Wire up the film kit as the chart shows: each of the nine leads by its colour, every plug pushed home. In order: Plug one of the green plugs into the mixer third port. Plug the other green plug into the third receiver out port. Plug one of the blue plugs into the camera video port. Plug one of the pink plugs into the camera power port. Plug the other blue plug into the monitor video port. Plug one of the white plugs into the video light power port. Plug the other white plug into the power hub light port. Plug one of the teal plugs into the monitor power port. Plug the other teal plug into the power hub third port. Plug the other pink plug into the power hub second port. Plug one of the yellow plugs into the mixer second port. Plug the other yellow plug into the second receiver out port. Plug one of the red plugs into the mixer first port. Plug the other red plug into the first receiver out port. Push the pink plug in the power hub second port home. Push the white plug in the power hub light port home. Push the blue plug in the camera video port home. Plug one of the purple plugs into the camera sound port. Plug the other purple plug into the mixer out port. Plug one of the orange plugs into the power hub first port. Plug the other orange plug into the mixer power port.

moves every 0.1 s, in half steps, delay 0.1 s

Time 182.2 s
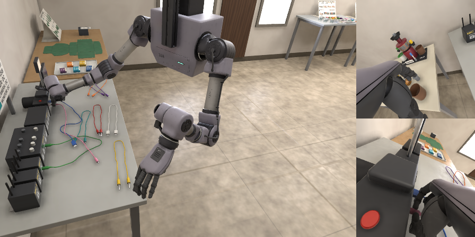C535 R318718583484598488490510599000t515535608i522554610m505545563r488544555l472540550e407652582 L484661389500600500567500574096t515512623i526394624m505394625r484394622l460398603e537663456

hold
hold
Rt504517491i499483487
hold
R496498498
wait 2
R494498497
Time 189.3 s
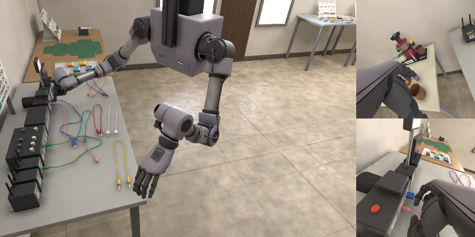C535 R325703577472594479472514595010t516529608i522564610m505544574r489540566l473538559e417650606 L484661389500600500567500574096t515512623i526394624m505394625r484394622l460398603e538663456

hold
hold
R524490474502488499500t500497500i500503500
R547482447503478498500t500495500i501505500
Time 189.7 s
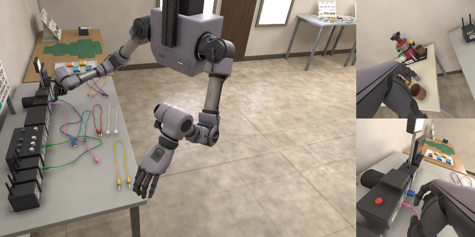C535 R326702576473594478470513595010t516529608i522564610m505544574r489540566l473538559e417650606 L484661389500600500567500574096t515512623i526394624m505394625r484394622l460398603e537663456

R557486432505474497500t500495500
R553494429507474496500i500503500
R550498427507474491500
R548500428507472489500
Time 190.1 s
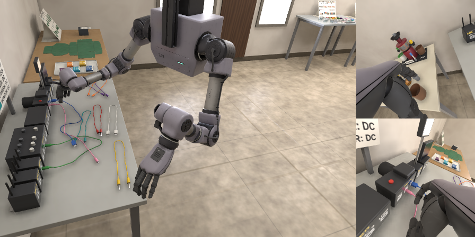C535 R338700562480595478453510588018t516524608i523569610m505544574r489540566l473538559e425657601 L484661389500600500567500574096t515512623i526394624m505394625r484394622l460398603e537664456

R542498429507470489500
R534500436506470490500
R528502442505470488500
R525502448505470488500
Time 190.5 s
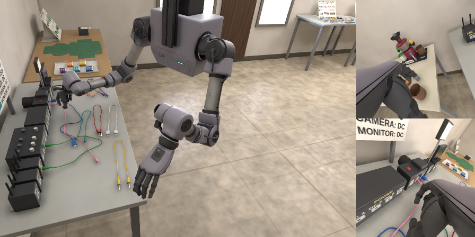C535 R347700547493598480435511575018t516523608i523570610m505544574r489540566l473538559e430664589 L484661389500600500567500574096t515512623i526394624m505394625r484394622l460398603e537663456

R523500449503470489500
R523502449503470489500
R523502452501470490500
R523502452502468492500
